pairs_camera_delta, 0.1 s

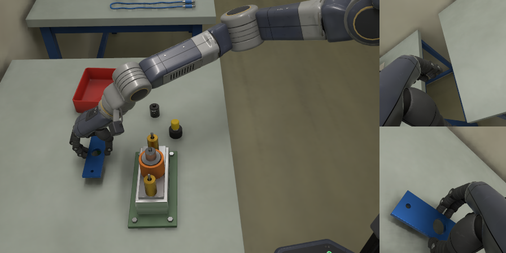R -236 63 943, 0 70 72, -100 2 -1, 39, tips 15 19 124, 24 73 125, 6 73 125, -10 41 58, -22 40 53. L 118 283 399, 1 70 71, 98 -13 12, 96, tips 15 12 123, 21 -106 124, 4 -106 125, -13 -107 122, -28 -104 102. Base. Camera 760, -1 -70 -71

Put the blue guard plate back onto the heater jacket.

R: position x=+25 y=-17 z=-36 rotation rx=+0.0 ry=+0.0 rz=+0.0 grip=-15 thumb thumb_x=+2 thumb_y=+21 thumb_z=-5 index index_x=-1 index_y=-11 index_z=-2 middle middle_x=+0 middle_y=-10 middle_z=-3 ring ring_x=+0 ring_y=+0 ring_z=-1 little little_x=+0 little_y=+0 little_z=+0 | L: position x=+0 y=+0 z=+0 rotation rx=+0.1 ry=+0.0 rz=+0.0 | base forward=+0 left=+0 turn_left=+0.0
